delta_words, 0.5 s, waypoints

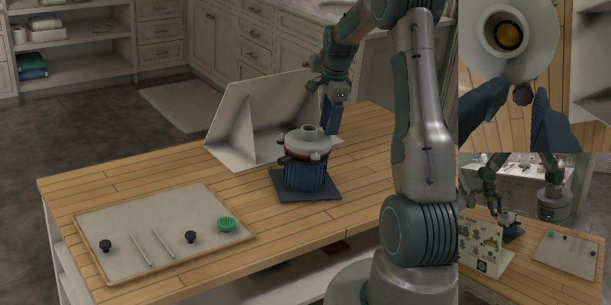R 282 639 1344, -2 99 13, -17 -13 98, 34. Camera 805, 1 48 88, 100 -2 0

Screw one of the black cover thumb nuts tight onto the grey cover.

R left 11 near 11 ccw 68
